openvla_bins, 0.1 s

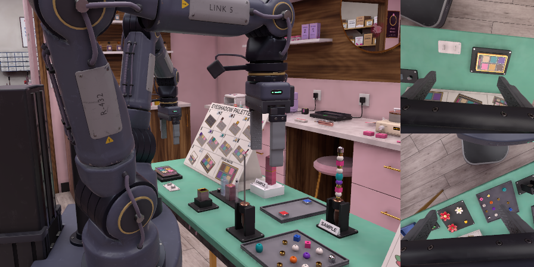R 115 30 658, 2 98 19, -12 -19 98, 110. L -113 17 1387, 2 98 20, -45 -16 88, 110. Base. Camera 451, -2 -98 -19

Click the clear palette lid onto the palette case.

128 128 128 128 128 128 255 133 126 115 128 128 128 255 128 128 128
